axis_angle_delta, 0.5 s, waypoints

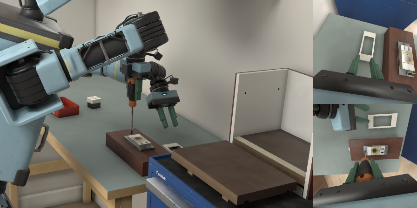R 413 61 208, -1 0 -100, 36 -93 0, 33. L 560 79 86, 12 -63 -77, -98 -18 0, 30. Base. Camera -88 -1563 728, 32 90 -31, 95 -32 5

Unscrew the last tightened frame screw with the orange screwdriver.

right position: 0.0 -0.3 -0.1; rotation: 0.00 0.00 -1.00 66.6; gripper: 0.0
left position: 0.0 0.0 0.0; rotation: 0.02 0.80 0.60 0.4
base: 0.0 0.0 0.0
